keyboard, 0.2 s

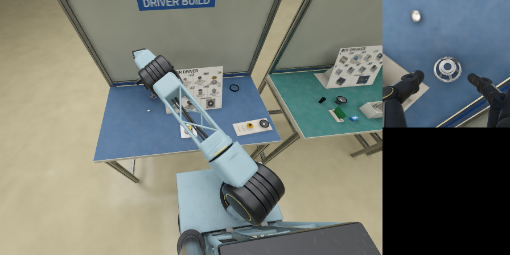R -301 834 844, 1 100 0, -74 1 67, 85, tips 0 -55 176, 30 125 157, 0 53 178, -30 124 157. Base. Camera 916, 0 85 52, 100 0 0

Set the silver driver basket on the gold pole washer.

> d1 f10 w3
